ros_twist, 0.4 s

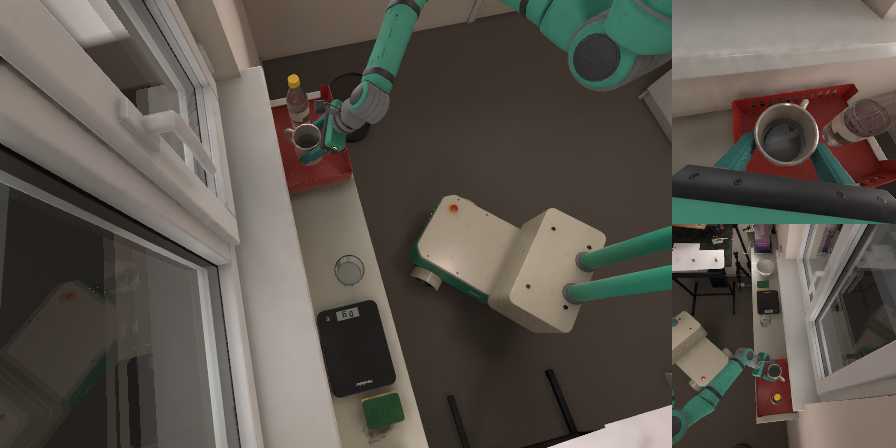R 576 252 824, 54 25 -80, 42 -91 0, 80. Camera 224 646 1686, 17 -26 -95, -85 -53 -1

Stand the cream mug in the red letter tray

twist: {linear: {x: 0.023, y: -0.020, z: -0.111}, angular: {x: 0.00, y: 0.00, z: 0.00}}
gripper: {position: 0.069}
